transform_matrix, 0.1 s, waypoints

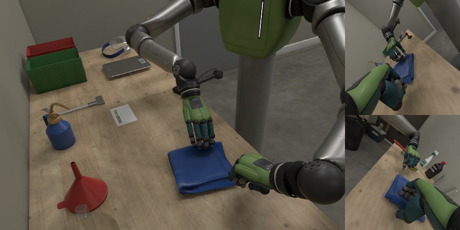R 512 128 937, 11 17 -98, 53 82 21, 41, tips 15 19 124, 21 75 125, 4 75 125, -13 75 122, -28 77 109. L 589 308 942, 8 -34 -94, 26 91 -31, 0, tips 21 -44 80, 17 -47 124, 6 -43 75, -10 -40 66, -22 -39 60. Camera 987 522 1476, -55 -61 -58, -70 71 -9
right matrix: -0.843 0.527 0.109 0.512 0.539 0.824 0.174 0.128 0.002 0.205 -0.979 0.937; gripper: 0.041; thumb: 0.015 0.019 0.124; index: 0.021 0.075 0.125; middle: 0.004 0.075 0.125; ring: -0.013 0.075 0.122; little: -0.028 0.077 0.109
left matrix: -0.961 0.263 0.081 0.589 0.221 0.914 -0.340 0.308 -0.164 -0.309 -0.937 0.942; gripper: 0.000; thumb: 0.021 -0.044 0.080; index: 0.017 -0.047 0.124; middle: 0.006 -0.043 0.075; ring: -0.010 -0.040 0.066; little: -0.022 -0.039 0.060

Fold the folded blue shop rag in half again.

right matrix: -0.838 0.534 0.117 0.511 0.546 0.821 0.167 0.127 -0.007 0.204 -0.979 0.950; gripper: 0.048; thumb: 0.015 0.016 0.124; index: 0.021 0.078 0.125; middle: 0.004 0.078 0.125; ring: -0.013 0.079 0.122; little: -0.028 0.081 0.109
left gripper: 0.001; thumb: 0.022 -0.045 0.081; ring: -0.010 -0.040 0.067
